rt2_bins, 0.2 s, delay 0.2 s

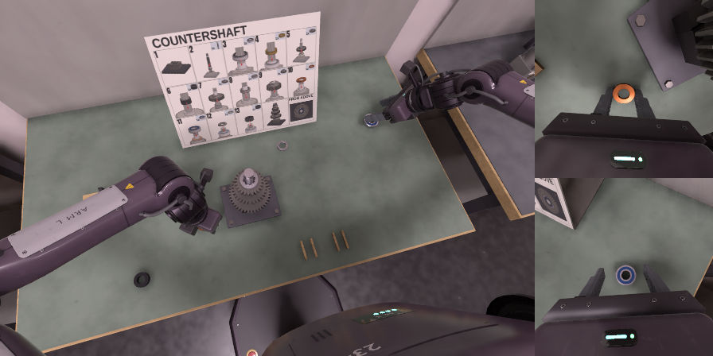R 581 -368 915, 43 26 -87, 53 -85 0, 70. L 390 200 863, 0 0 -100, -61 -79 0, 38. Base. Camera 222 103 1577, 33 -13 -94, -26 -96 5

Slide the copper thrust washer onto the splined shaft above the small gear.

0 128 128 128 128 128 128 93 128 128 137 128 128 128 188 128 128 128
